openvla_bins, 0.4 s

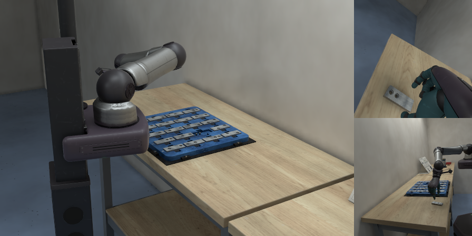R -266 -77 2243, 0 93 37, -25 -35 90, 34, tips 15 13 124, 15 81 126, 6 44 74, -10 40 66, -22 39 60. Base. Camera 810, 0 -93 -37

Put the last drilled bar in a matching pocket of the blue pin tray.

122 159 147 128 130 129 63 128 134 129 127 120 128 128 128 128 128 128 128 128 128 128 128 128 128
